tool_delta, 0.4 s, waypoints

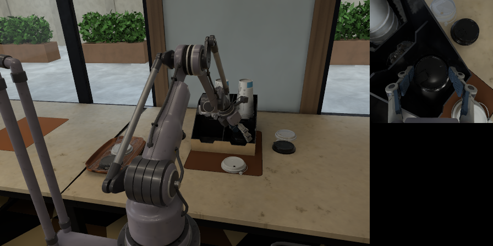R 213 536 1014, 46 85 23, 45 0 -89, 79. Camera 593, -2 42 91, 100 5 0

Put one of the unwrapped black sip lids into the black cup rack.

R486500522500500500494
